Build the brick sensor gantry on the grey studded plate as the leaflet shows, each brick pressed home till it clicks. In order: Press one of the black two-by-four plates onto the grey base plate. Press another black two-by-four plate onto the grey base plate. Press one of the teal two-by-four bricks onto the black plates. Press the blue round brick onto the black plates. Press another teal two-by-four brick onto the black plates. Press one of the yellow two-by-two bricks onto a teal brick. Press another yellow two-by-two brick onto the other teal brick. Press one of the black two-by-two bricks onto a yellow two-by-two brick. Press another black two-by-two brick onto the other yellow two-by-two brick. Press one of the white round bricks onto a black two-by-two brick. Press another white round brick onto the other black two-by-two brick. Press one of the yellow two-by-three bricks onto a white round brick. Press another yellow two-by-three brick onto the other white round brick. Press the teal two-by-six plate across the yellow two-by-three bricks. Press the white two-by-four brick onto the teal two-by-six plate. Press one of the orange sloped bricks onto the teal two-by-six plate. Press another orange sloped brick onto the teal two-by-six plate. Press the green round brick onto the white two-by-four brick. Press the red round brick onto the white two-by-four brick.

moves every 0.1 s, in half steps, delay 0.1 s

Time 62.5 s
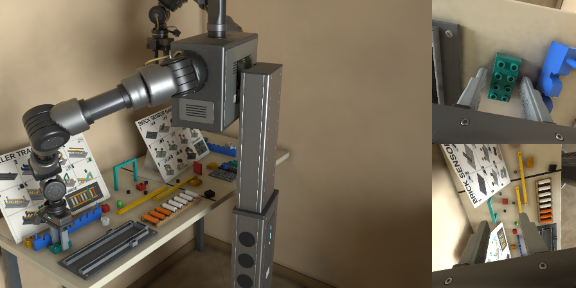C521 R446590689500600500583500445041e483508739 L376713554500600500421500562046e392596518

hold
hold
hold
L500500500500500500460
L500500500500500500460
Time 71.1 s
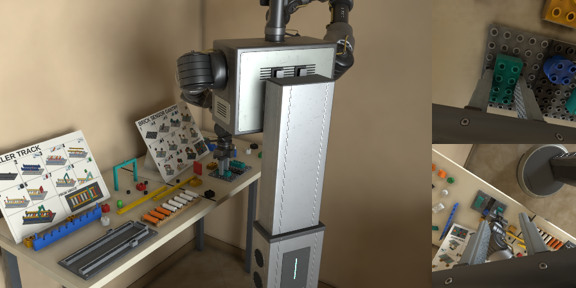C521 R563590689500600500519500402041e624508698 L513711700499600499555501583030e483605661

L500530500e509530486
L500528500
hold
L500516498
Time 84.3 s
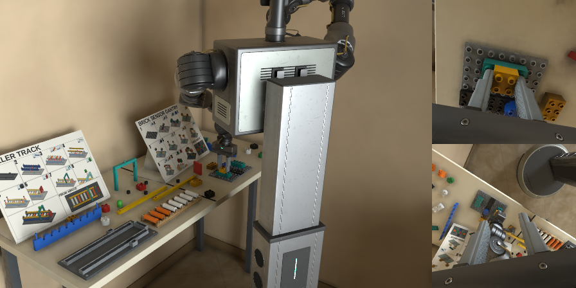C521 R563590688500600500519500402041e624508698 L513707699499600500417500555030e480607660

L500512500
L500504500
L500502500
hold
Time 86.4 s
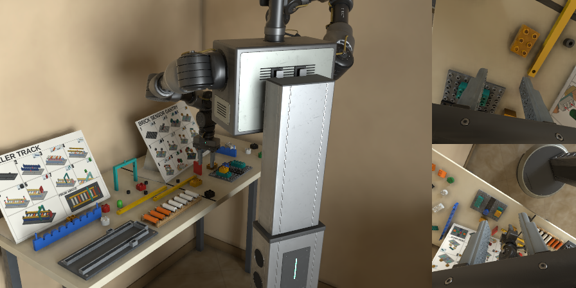C521 R562590689500600500519500402041e624508697 L491694683499600500408499540046e449600655

L400484429498472500500e395490434
L398486430498470500500e399488426
L398488432500470500500e406488421
L397490434500470500500e411484416
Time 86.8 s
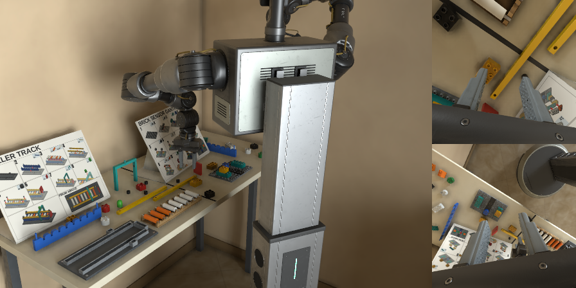C521 R563590689500600500519500402041e624508697 L469691668500600500402500519046e423597638

L398492432500470500500
L395492434498468500500
L395494434500468500500
L397496436500468500500
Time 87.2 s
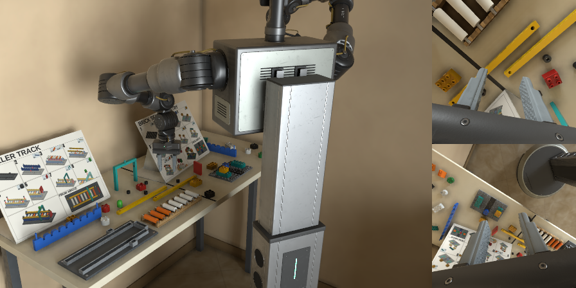C521 R563590689500600500519500402041e624508697 L451689656500600499400500500046e411595624

L395498436500468500500e445478399
L397500436500468500500
L395502434500468500500
L398504430500468500500
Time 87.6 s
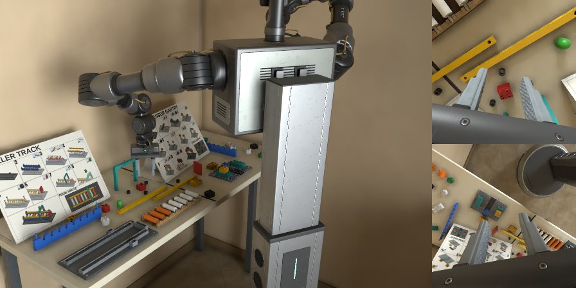C521 R563590689500600500519500402041e624508697 L431689644500600499402500479046e400591604

L398504430500468500500
L402508429500470500500
L401510427500470500500
L403512423500470500500
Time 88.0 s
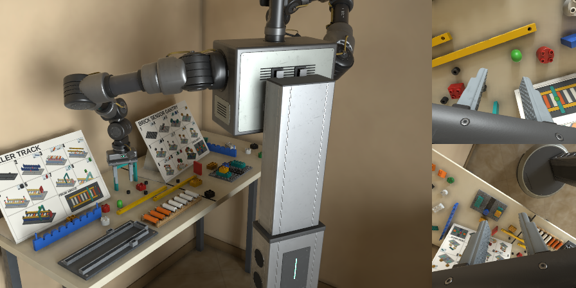C521 R563590689500600500519500402041e624508697 L409691628501600499410500456046e394587580

L407512424500472502500
L408514422500472502500
L408516422502474500500
L409520418502474500500
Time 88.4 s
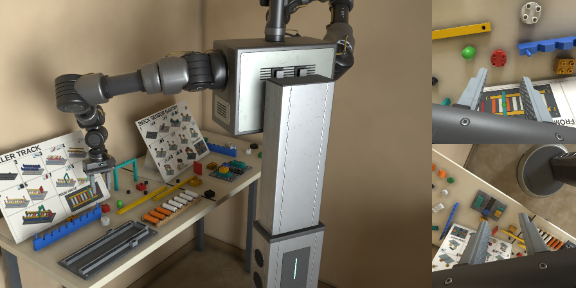C521 R563590689500600500519500402041e624508697 L393693614500600499419500442046e394585569

L411522416500474500500
L421530427500478502500
L433544439500480502500
L455550458500486502500
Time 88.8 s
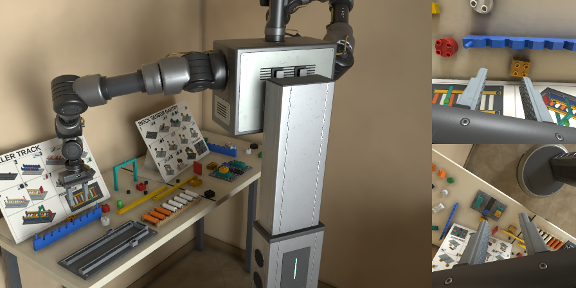C521 R563590689500600500519500402041e624508697 L375700598500600500431500428046e395585560

L480548480500492500500e502522521
L495534495
hold
hold
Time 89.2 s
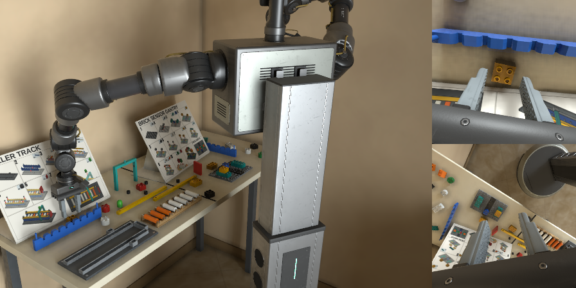C521 R562590689500600500519500402041e624508697 L372707595501600500433500426046e395588563

L502500500
hold
L500504500
L500518502
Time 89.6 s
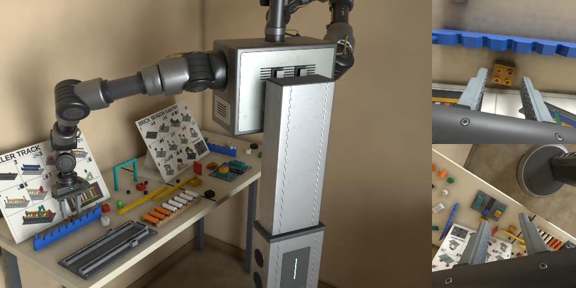C521 R563590689500600500519500402041e624508697 L372707595500600500433500426046e395589564

L502532502
L502532500
L502524500
hold
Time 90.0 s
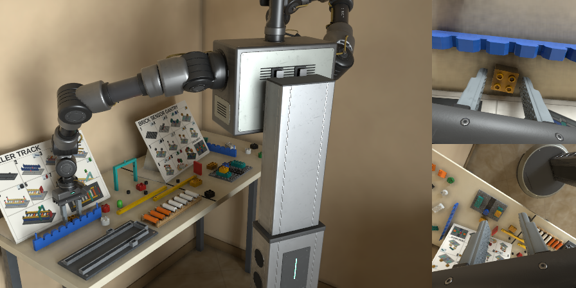C521 R562590689500600500519500402041e624508697 L372713595500600500433500426046e396593566

L500504500
hold
hold
L500500500500500502460
L500500500500500502460
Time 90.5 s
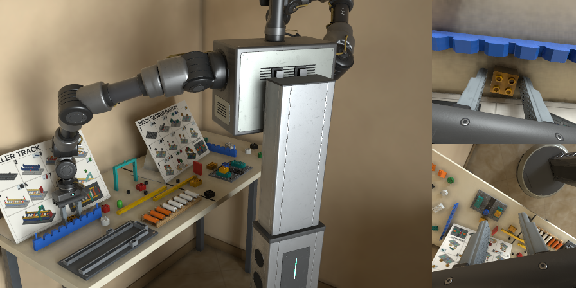C521 R563590689500600500519500402041e624508697 L372713595500600500433500426046e396593567

L500500500500498500460
hold
L502500500500500500468
hold
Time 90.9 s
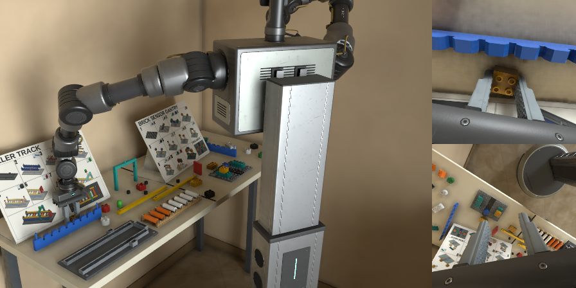C521 R563590689500600500519500402041e624508697 L372713595500600500434500425031e396593567

L500494500
L500470500
L502440502500504500500
L515412507500518500500
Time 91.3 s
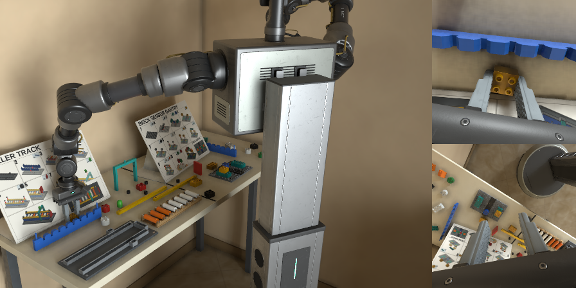C521 R562590689500600500519500402041e624508697 L372708596499600500433499426030e395590564

L531402517500536498500
L558412534500550498500
L580432547498556500500
L597448557498562500500
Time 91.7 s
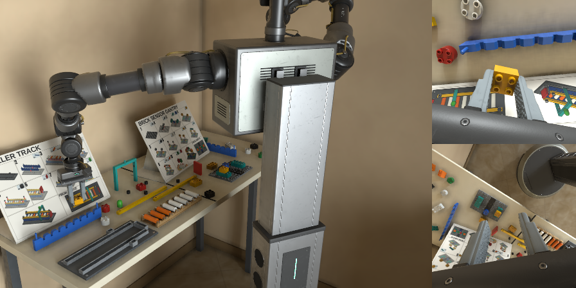C521 R563590689500600500519500402041e624508697 L380692600500600500417500445030e394582557

L605458554498568500500
L613470548500572498500e495494525
L617478536500570498500
L621490525500570498500
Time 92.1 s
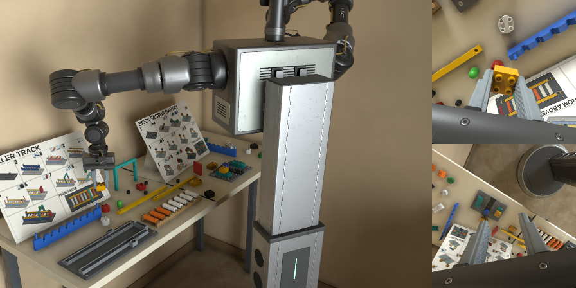C521 R563590689500600500519500402041e624508697 L403684611499600500400499493030e394580562

L623500517498570500500
L622506523498570500500
L621504535500568500500
L618502543500564500500e510536610
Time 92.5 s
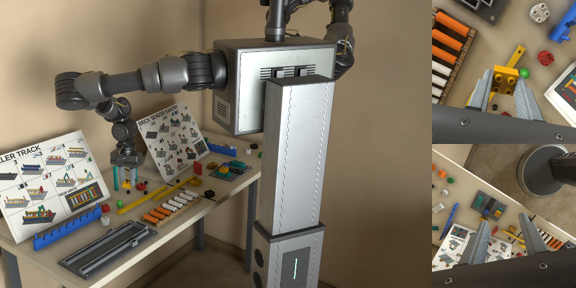C521 R563590689500600500519500402041e624508698 L425684615499600500406499535030e393584570

L615500546500560500500e517534624
L607500546498554500500
L595500544498542500500
L571506533500526498500
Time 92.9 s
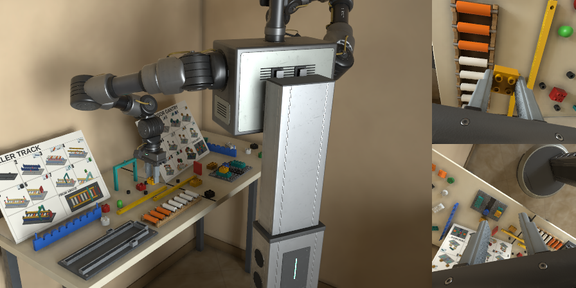C521 R563590689500600500519500402041e624508697 L446685624500600500427500568030e397591593

L545512519500512498500
L521510508
hold
L502500500
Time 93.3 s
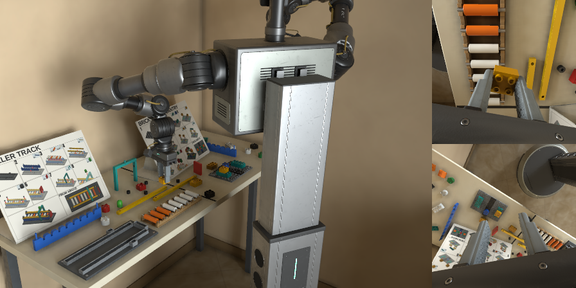C521 R563590689500600500519500402041e624508697 L454686628500600500433500574030e402595606

hold
hold
L500500500 B502500497
B506500489
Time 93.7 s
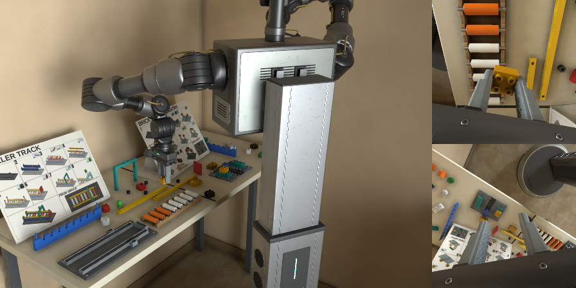C521 R563590689500600500519500402041e624508697 L454686628500600500433500574030e402595606

B512500476
L499500504 B519499463
B526499452
L502500509 B531499444
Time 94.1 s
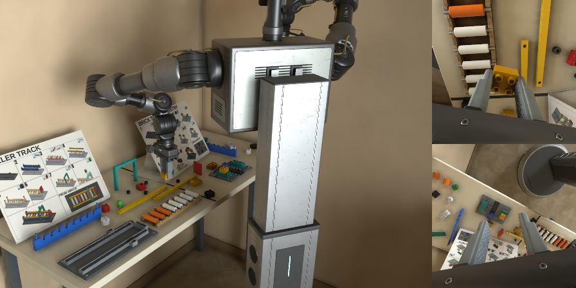C521 R569590693500600500511500401041e630508697 L456686641501600501439500579030e402595620

R505502505 B535498436
B538497428
B541497425
B542497424
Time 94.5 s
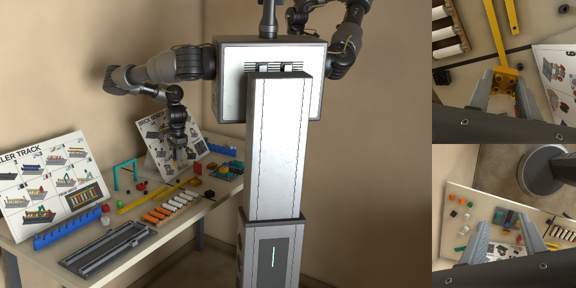C521 R586590703500600500491500400041e645508694 L465686675501600500456500590030e407595663

L502500500 B542497423
B540497426
B539497430
B535498437
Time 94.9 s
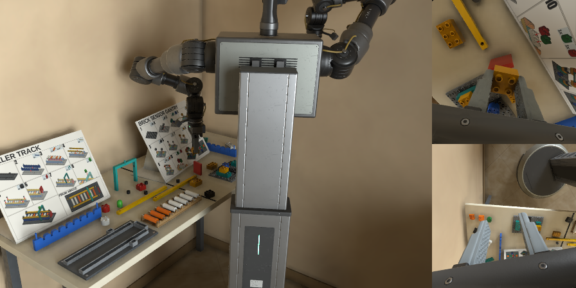C521 R607590710500600500468500405041e663508688 L483686710500600500477500597030e423595711

L499498496502500500500 B531498444
B525499454
R496498497 B519499465
B513499476
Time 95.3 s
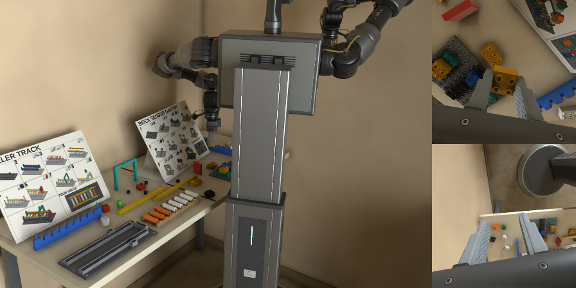C521 R622590712500600500454500411041e675508680 L499686732500600500493500600030e443595744

L497498495 B506499488
R495498497
hold
hold
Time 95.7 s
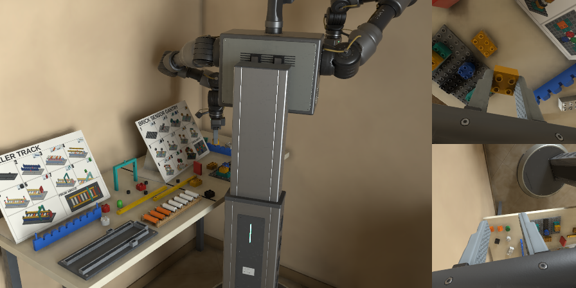C521 R625590712500600500451500413041e677508678 L503686735500600500496500600030e449595752

hold
hold
hold
hold
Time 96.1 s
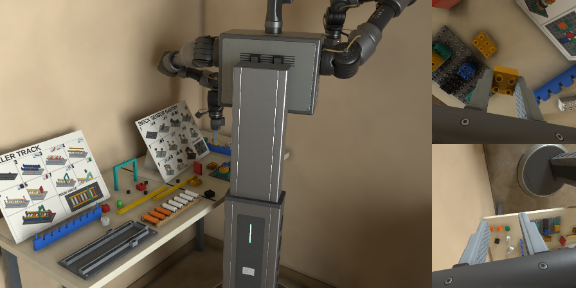C521 R625590712500600500451500413041e677508679 L503686735500600500496500600030e449595752

L498500500
hold
hold
L522506494500510500500e530502514 B500500500
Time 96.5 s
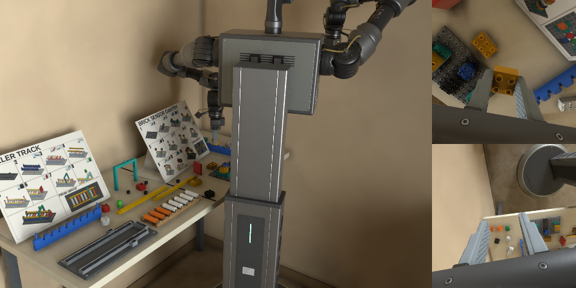C521 R625590711500600500451500413041e677508678 L503686735500600500496500600030e448595752

L541514488500522500500e560504527
L563524480500536500500e585518532
L574534476500548500500
L583542474500554500500
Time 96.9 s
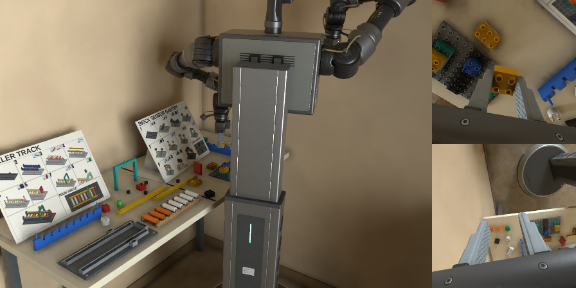C521 R625590712500600500451500413041e677508678 L511690732500600500513500599030e458597756

L583546474500558500500
L575544474500552500500
L564542478500542500500
L541536488500526500500
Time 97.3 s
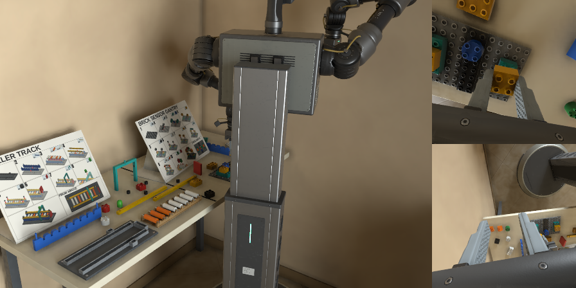C521 R625590712500600500451500413041e677508678 L528699727500600500551500586030e480608758

L520532494
L504520499
hold
hold
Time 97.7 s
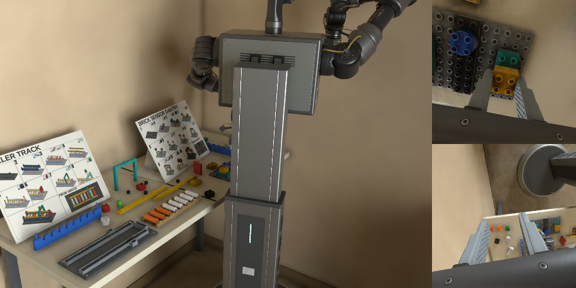C521 R625590712500600500451500413041e677508678 L531704726500600500555500584030e483611757

hold
hold
L502504500
L502510500502502500500
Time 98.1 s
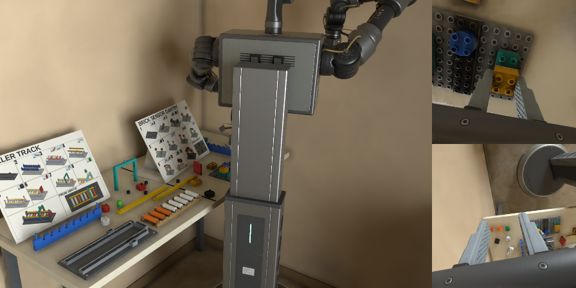C521 R625590712500600500451500413041e677508678 L531704727500600500555500584030e483611757

L500512498
L500512498
L500514500
L500516500
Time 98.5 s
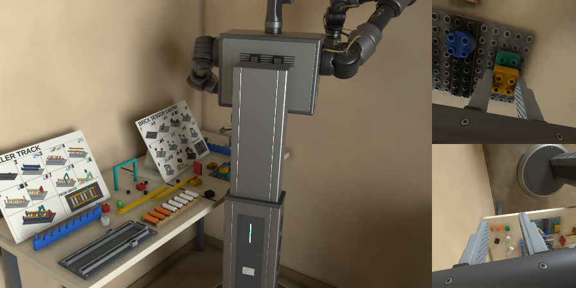C521 R625590712500600500451500413041e677508678 L531706726500600501555500583030e483613756

L500518500e500504498
L500516500
hold
hold
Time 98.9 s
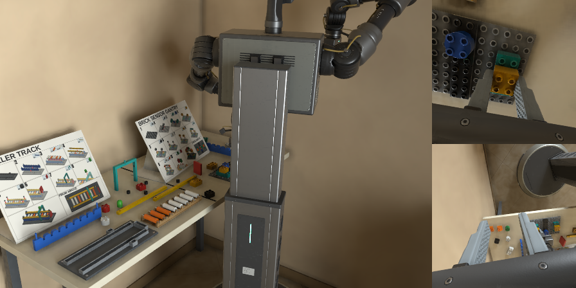C521 R625590711500600500451500413041e677508679 L531707726500600500556500583030e483612756

L500508500
L500502500
hold
L500500500
hold
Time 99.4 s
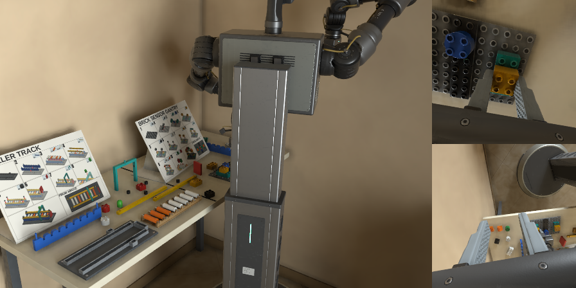C521 R625590712500600500451500413041e677508678 L531707726500600500556500583030e483612756

hold
L500500500500498500516
hold
hold
hold
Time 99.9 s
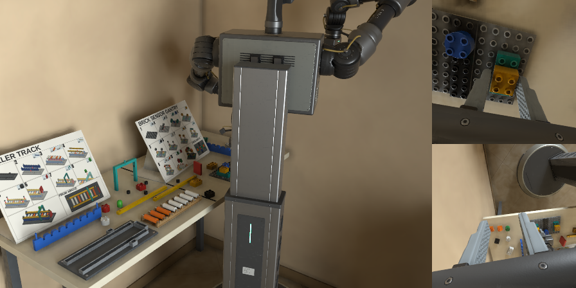C521 R625590712500600500451500413041e677508678 L531707727500600500555500584043e483612756

hold
hold
L500486502500502500500
L502460509
L514444529500506500500
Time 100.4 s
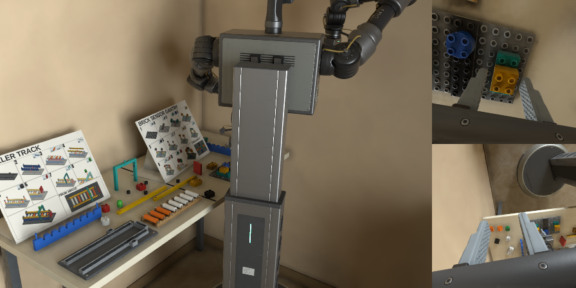C521 R625590712500600500451500413041e677508678 L531705727500600500555500583046e483612756

L530444561500512500500
L543458588500518500500
L549470602500520500500
L549486608500524500500
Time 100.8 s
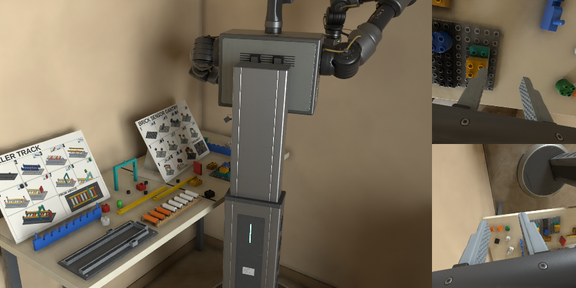C521 R625590711500600500451500413041e677508678 L538695742500600500564500577046e486601762

L549502610500524500500e538472512
L545518609500524500500e545482507
L541528608500524500500
L539534608500524500500
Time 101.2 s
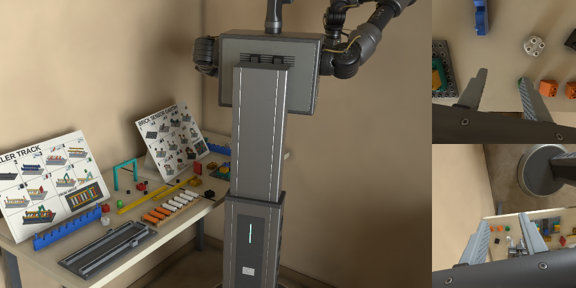C521 R625590712500600500451500413041e677508678 L547697764500600499576501565046e495597763

L537530610502524498500
L535524607502520498500
L531520600502516500500
L525522579502512500500
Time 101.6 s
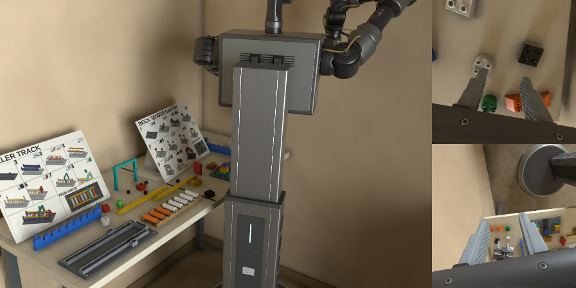C521 R625590712500600500451500413041e677508678 L553702782500600499584500555046e505598762

L515526548
L506524522
hold
hold
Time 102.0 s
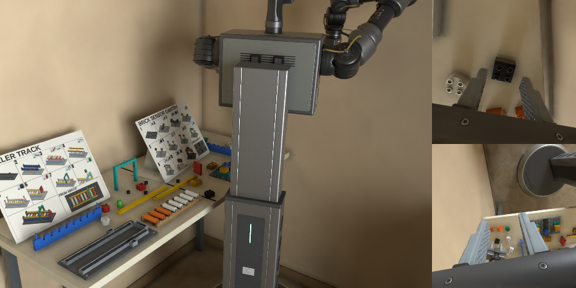C521 R625590712500600500451500413041e677508678 L556706791500600500586500551046e518602758

L498502500
hold
L500504500
L500518500
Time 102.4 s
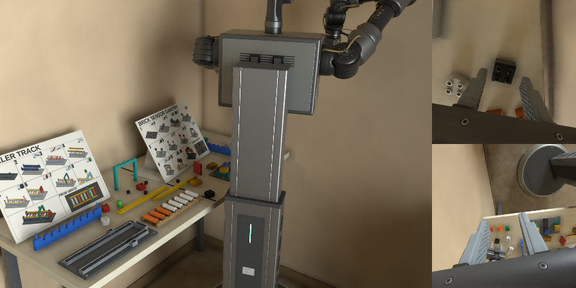C521 R625590712500600500451500413041e677508678 L556707791500600500586500552046e518602758

L498534502
L498536500
L500524500
L500512500
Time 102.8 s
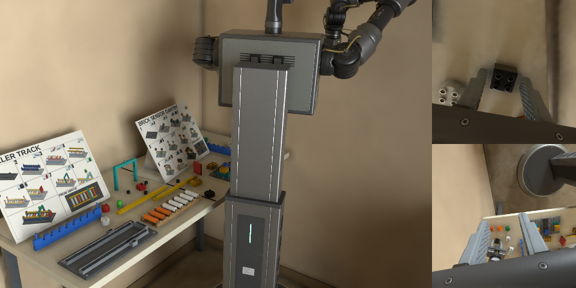C521 R625590712500600500451500413041e677508678 L555712791500600500586500552046e521606755

hold
hold
hold
L500500500500500500460
L500500500500500500460
